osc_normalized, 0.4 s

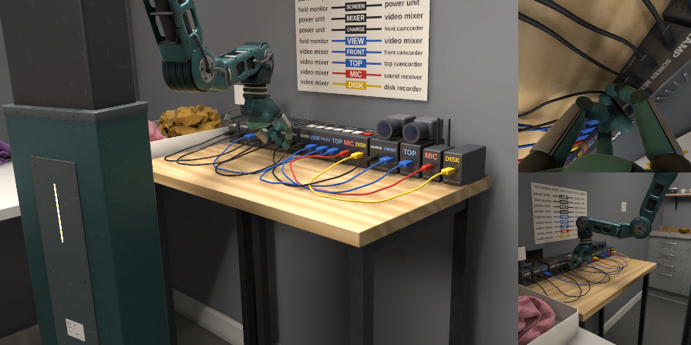R 512 7 36, 54 -13 -83, 81 -19 56, 16, tips 0 29 104, 9 5 153, -9 5 153. Base. Camera -724 -786 355, 79 55 -26, 56 -83 -5

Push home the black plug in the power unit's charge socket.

[-0.199, 0.020, 0.084, -0.005, -0.019, 0.001, 0.79, 0.000, 0.000, -0.006, 0.001, 0.007, -0.010, 0.012, -0.003, -0.020, 0.003, 0.000, -0.001]
